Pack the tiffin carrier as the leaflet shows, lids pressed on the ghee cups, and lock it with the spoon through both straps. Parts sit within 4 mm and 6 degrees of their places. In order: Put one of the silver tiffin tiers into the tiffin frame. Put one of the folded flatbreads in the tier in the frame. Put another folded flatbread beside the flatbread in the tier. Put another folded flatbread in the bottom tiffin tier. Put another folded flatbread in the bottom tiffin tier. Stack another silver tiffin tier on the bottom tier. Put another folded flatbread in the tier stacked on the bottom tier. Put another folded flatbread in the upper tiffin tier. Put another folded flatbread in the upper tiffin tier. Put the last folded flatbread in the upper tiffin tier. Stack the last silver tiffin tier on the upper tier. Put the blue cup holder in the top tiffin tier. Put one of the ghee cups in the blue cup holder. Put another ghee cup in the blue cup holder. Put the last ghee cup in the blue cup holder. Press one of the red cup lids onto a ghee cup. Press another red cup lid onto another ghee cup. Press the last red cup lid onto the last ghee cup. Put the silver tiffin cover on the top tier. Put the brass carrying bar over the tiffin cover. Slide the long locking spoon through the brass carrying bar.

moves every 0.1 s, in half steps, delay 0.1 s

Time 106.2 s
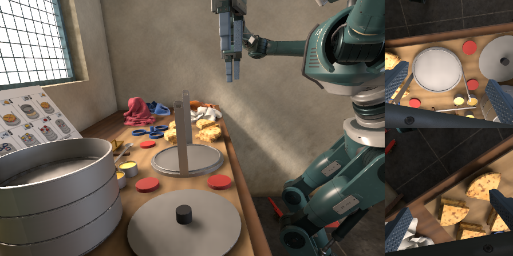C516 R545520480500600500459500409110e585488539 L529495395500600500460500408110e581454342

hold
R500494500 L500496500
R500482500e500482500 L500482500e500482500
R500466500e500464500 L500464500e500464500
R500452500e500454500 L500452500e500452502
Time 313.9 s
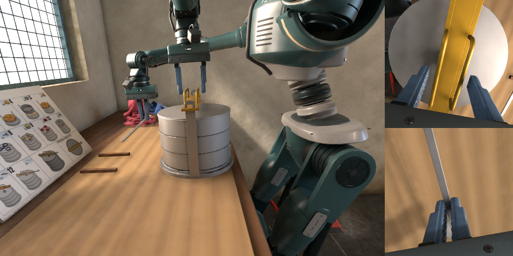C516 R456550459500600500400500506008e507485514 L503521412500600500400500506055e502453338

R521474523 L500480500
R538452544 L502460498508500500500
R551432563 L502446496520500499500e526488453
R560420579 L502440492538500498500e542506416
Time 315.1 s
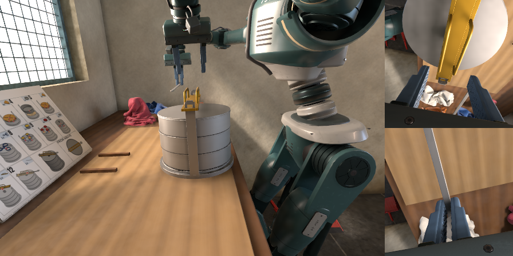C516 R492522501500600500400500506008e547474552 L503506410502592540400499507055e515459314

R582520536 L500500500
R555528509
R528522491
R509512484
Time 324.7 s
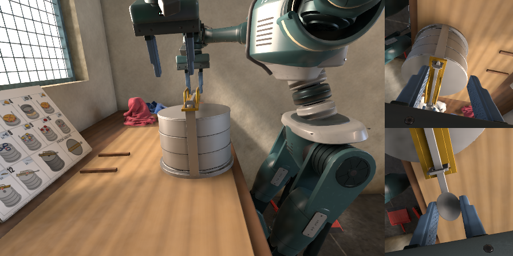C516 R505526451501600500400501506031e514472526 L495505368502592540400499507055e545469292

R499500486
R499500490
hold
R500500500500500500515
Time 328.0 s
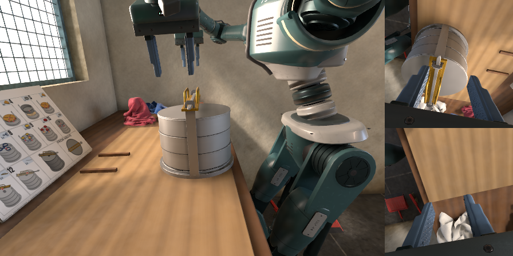C516 R503503487501600500400501506043e541467549 L495505368502592540400499507055e545469292

done
